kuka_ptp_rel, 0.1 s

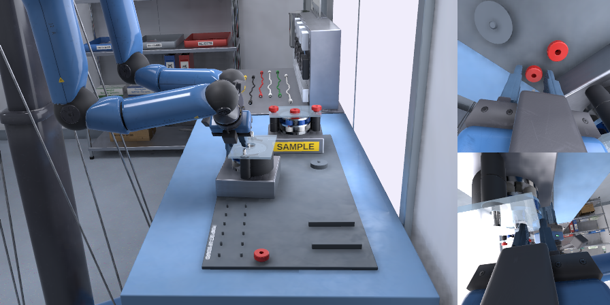R joints -3 -3 102 44 -88 103, 436 -39 132, 9 70 -71, -99 12 -1, 22. L joints -20 1 91 0 -92 49, 418 91 30, 0 0 -100, 48 -88 0, 42. Torso joints 830. Base. Camera 509 -1213 560, -8 93 -37, 100 6 -5

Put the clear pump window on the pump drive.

R: PTP_REL {A1 0.03, A2 0.16, A3 -0.24, A4 0.02, A5 0.00, A6 -0.04}
R: GRIP(36.1)
L: PTP_REL {A1 0.04, A2 0.16, A3 -0.25, A4 0.01, A5 0.04, A6 -0.04}
L: GRIP(19.0)
